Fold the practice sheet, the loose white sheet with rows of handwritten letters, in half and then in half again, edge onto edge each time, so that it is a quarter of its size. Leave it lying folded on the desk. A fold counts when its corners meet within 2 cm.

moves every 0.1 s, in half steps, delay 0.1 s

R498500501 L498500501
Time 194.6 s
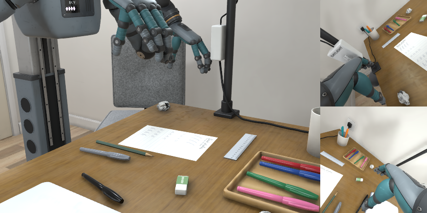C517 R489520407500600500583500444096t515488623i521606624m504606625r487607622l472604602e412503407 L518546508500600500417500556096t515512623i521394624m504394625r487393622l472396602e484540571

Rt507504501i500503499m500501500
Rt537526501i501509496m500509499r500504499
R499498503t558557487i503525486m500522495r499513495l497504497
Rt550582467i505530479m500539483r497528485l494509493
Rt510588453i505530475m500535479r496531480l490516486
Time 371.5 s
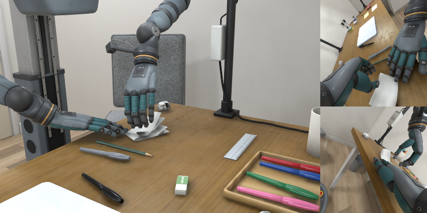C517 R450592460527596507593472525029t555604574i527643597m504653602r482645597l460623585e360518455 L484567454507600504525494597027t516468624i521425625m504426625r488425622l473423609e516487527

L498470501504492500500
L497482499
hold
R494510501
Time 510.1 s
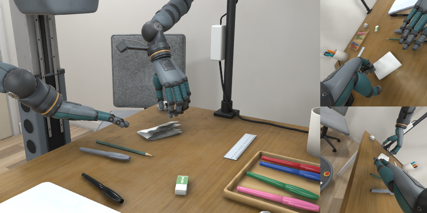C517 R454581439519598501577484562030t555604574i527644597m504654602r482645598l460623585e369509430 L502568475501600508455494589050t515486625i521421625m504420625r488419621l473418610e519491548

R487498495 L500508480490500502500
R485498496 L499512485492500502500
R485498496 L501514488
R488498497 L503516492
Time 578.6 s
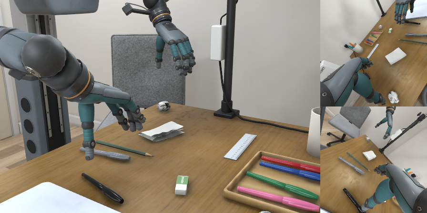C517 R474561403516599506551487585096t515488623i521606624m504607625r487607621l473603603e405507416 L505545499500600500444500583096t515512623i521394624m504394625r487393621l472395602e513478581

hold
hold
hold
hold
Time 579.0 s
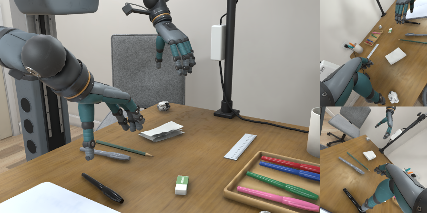C517 R474561403516599506551487585096t515488623i521606624m504607625r487607621l473602604e405507416 L505545499500600500444500583096t515512623i521394624m504394625r487393621l472395602e513478581

hold
hold
hold
hold
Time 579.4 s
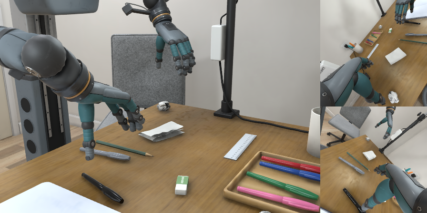C517 R474561403516599506551487585096t515488623i521606624m504607625r487607621l473602604e405507416 L505545499500600500444500583096t515512623i521394624m504394625r487393621l472395602e513478581

done
